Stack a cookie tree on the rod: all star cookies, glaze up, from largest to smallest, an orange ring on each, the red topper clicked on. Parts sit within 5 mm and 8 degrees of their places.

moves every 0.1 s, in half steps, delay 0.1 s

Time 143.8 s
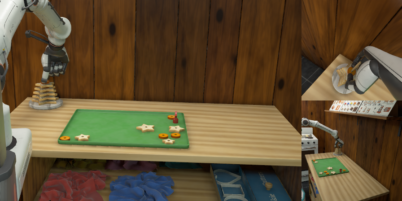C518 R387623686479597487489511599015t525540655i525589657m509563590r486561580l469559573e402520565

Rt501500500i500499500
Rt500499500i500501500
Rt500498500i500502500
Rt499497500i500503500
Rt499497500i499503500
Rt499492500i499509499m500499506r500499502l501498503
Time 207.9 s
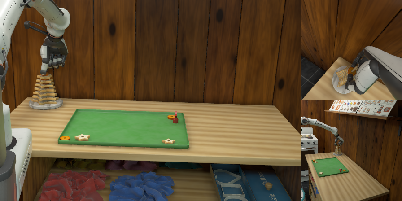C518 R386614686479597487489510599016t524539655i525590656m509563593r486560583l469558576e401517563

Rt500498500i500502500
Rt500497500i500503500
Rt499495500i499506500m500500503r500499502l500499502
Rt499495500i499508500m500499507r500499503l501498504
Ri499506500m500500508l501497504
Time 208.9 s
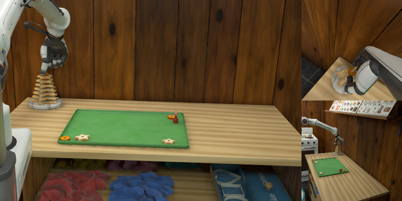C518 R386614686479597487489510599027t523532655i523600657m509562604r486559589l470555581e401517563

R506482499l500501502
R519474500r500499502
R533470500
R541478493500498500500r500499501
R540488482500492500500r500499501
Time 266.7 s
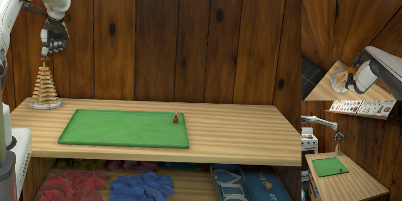C518 R387597686479597487489511599015t524541655i525590657m509564589r486561580l469559573e401513560

Rt501503499i500497499m500499501r500500501l501500501
Rm500499503r500499502l501499502
Rr500499502
Rm500499503r500499502l501499502
hold
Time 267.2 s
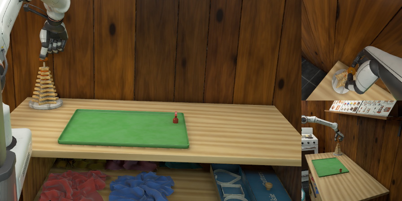C518 R386597686478597488489510599015t525540655i525590657m509563592r486560582l469558574e401513560

hold
R503498498
hold
hold
hold
R501506497
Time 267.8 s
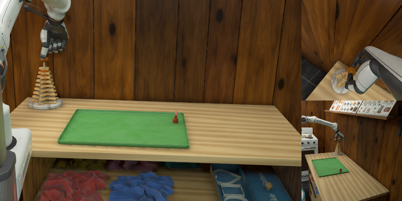C518 R387597686478597488489510599015t525540655i525590657m509562593r486560583l470558575e401513560

R501514497
R501522497
R501522497
R501522497
R501520497
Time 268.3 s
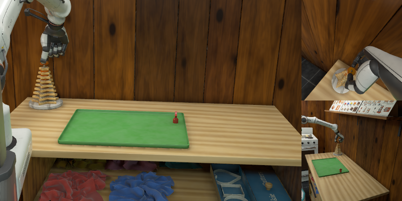C518 R387602686478597488489510599015t525540655i525590657m509562593r486560583l470558575e402514560

R501512497
hold
hold
hold
hold
Rt500502499i500499499
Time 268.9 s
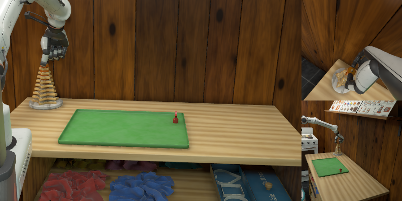C518 R387604686478597488489510599015t525540655i525590657m509562593r486560583l470558575e402514561

Rt500501500i500499500
Rt500499500i500501500
Rt500498500i500502500
Rt500497500i500503500
Rt500496500i500504500m500500501r500500501
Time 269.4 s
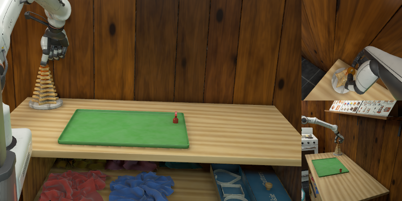C518 R387604686478597488489510599017t525539655i525591657m509562593r486560583l470558575e402514561

Rt499492500i499509500m500499506r500498504l500499502
Rt499495500m500500508r500497505
Rm500500508r500497505l501497504
Rm499500505r500498504l501497504
Rm499500503r500500503l501498504
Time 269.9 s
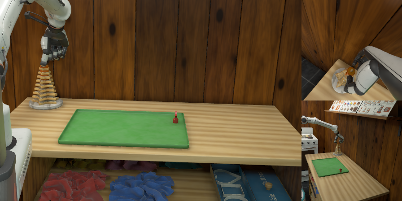C518 R387604686478597488489510599028t524532655i524601657m509562602r486556589l470555579e402514561

Rm500500502r500500503
R502490499r500501502l501501502
R507480500m500500501r500501502l500501502
R519472500
R536472501499500498500l500501502
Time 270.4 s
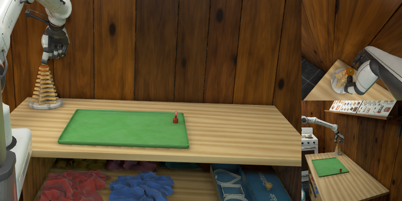C518 R388602687478597488489510599028t524532655i524601657m509562605r486557593l470555583e402514561

R554478497500506500500
R570490484500514500500
R586498472502522499500
R595504467503530498500
R603510461503536498500
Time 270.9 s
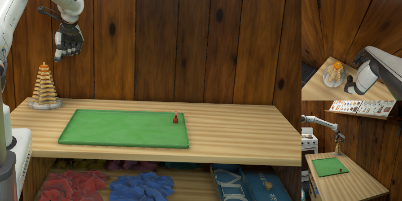C518 R406599684478597491502509600028t524532655i524601657m509562605r486557593l470555585e407510557

R606512457503538498500
R603514457502538496500
R603514457503538493500
R603514457503538493500
R599514459501538494500
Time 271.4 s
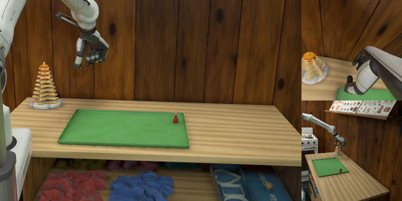C518 R435602673478598503537505593028t524532655i524601657m509562605r486557593l470555585e413501547

R599516459501538494500
R597516458501538494500
R598516457500538493500
R599514459500538493500
R598516460499538494500
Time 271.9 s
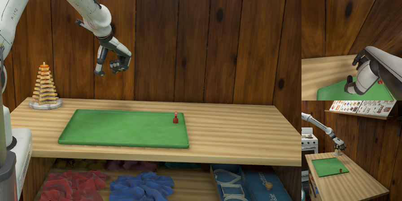C518 R462607663484598511567503574028t524532655i524601657m509562605r486557593l470555585e417498542

R599516459499538494500
R598516460500538493500
R598516460500538493500
R602518460497540492500
R602518460497540492500
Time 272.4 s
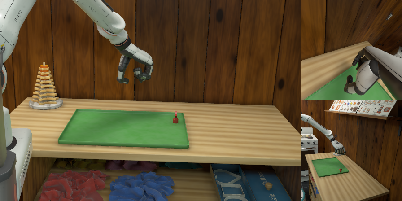C518 R489612653492598515589500546028t524532655i524601657m509562605r486557593l470555585e423500541

R599518462499538494500
R596520461500536493500
R588520464499532494500
R578518470499530494500
R571518474499526494500
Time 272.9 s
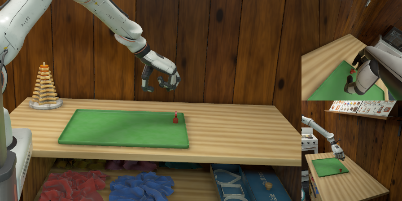C518 R516618643500599516599498515028t524532655i524601657m509562605r486557593l470555585e432507545

R565522476499522494500
R553522479498516497500
R535520485498510497500
R518512491
R505504497
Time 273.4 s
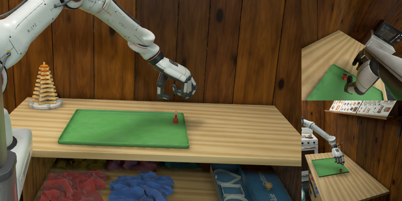C518 R530624638504599514600495500028t524532655i524601657m509562605r486557593l470555585e439515548

hold
R499498498
hold
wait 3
R496496498
hold
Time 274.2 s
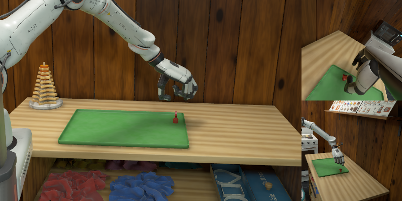C518 R531624637505599514600495500028t524532655i524601657m509562605r486557593l470555585e439516548

R497496499
hold
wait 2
Rt500497505i499505507
Rt500485516i497520518
Rt500469521i497536519
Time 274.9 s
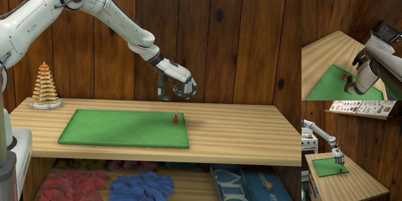C518 R530624638505599514600495500029t524531656i523602659m509562605r486557593l470555585e439516548

Rt500463515i500534511
Rt500470504i501524501
Rt498485498
Rt498493498
hold
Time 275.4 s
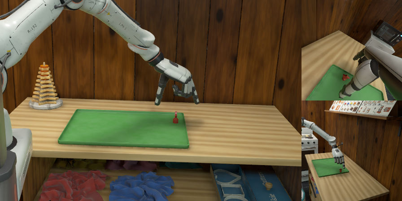C518 R530624638505599514600495500096t523488676i521647677m509562605r486557593l470555585e439516548

hold
R498510497t499508502i500498501
R497522495t500514502i500493502
R497528495500502500500t500515501i500489502
R498524497t500510499i500489500
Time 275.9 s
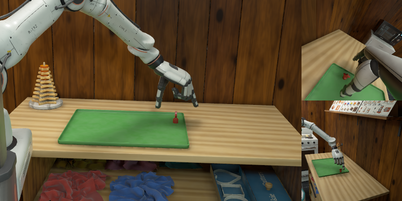C518 R530628637505599513600495500084t522495677i521640679m509562605r486557593l470555585e439517549

R499520498t500509499i500494498
R499516498t500511500i500497498
R499510498t500514500i500495499
R499510498t500513500i500489500
R498512497t500510500i500488500
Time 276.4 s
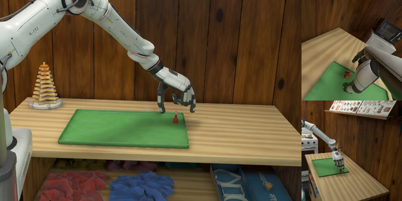C518 R530633637505599514600495499060t522514677i522628678m509562605r486557593l470555585e440520550

R499512498t500510500i500488500
R499510498t500509500i500488500
R499510498t500508500i500488500
R499508498t500508500i500488500
R499506498t500508500i500488500
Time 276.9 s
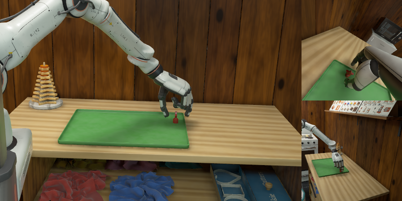C518 R530637637505599513600495499035t522528677i522608678m509562605r486557593l470555585e441522551

R499502498t500509500i500488500
Rt500510500i500489500
Rt500502499i500496499m500500499l500500499
Rt500499500i500498500m500500501l501500500
Rt499498500i499500500l501500500
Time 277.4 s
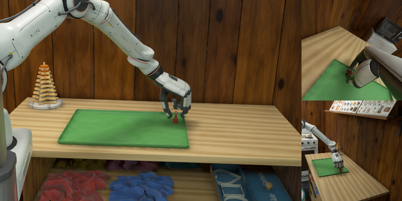C518 R530638637505599514600495499017t522539676i522593678m509562605r486557593l470555584e441522551

Rt500504500i500496500m500500499r500500499
Rt500500501i500499500m500501500r499500500
Rt500504500i500495500
Rt500504500i500496500m500500501r500500501
Rt500506500i500495500
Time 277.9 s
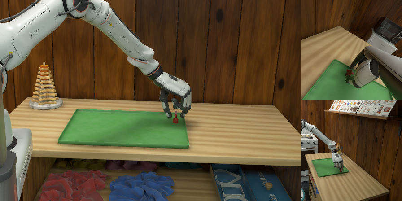C518 R530638637505599514600495499015t521540677i522590678m509562605r486557593l470555584e441522551

Rt500505500i500495500
Rt500504500i500495500
Rt500505500i501495500
Rt500505500i501495500
Rt500505500i501495500
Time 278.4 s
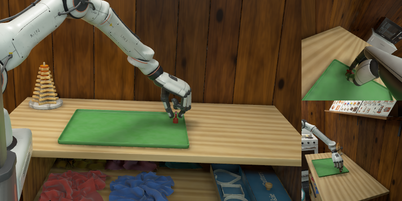C518 R530638637505599514600495499003t522548677i523582678m509562606r486557594l470555585e441522551

Rt499505500i500495500
Rt499505500i500495500
Rt500503499i500497499
Rt502509496i502490496m500500497r500500497l500501498
Rt502516494i503484493m500499495r500500496l500500496
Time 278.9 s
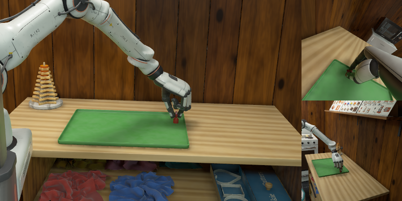C518 R530638637505599514600495499000t521552677i523578679m509562606r486557594l470555584e441522551

Rt502519494i503482493r500500496l501500496
Rt502518494m500500495r500500496l501501496
Rm500500495r500500496l501501496
Rr500501496
Rm500500496r500501496l500501497
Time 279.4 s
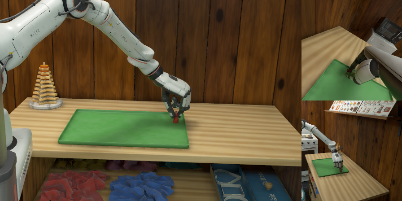C518 R530638637505599514600495499000t521554676i523577678m509561597r486557587l470557578e441522551

Rm500500496r499501496l500501497
hold
R498494497m500500496r499501497l500501497
R498490497
R499480498m500501497r500502498l500501498
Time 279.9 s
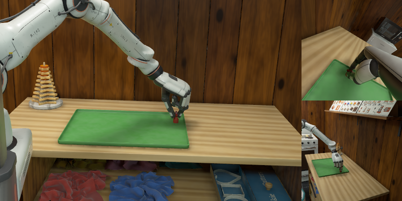C518 R530637637505599514600495499000t521554676i523577678m509562592r486558581l469558574e441522551

R499470498
R499452498m500502498r500502499
R498434497
R492422498
R482428502500496500500
